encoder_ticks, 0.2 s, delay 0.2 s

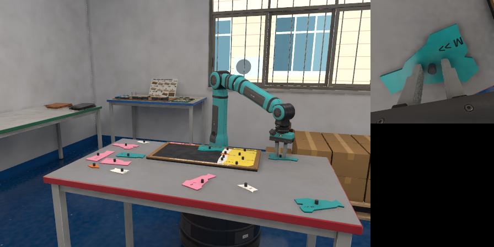R joints -47 -6 114 0 71 -113, 416 383 19, 0 0 -100, -34 -94 0, 28. Base. Camera 1852 340 477, -93 -31 -21, -31 95 0
1512,1984,3347,2049,2861,764,28,0,0,2048

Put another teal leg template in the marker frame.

1512,1985,3347,2049,2862,763,0,0,0,2048
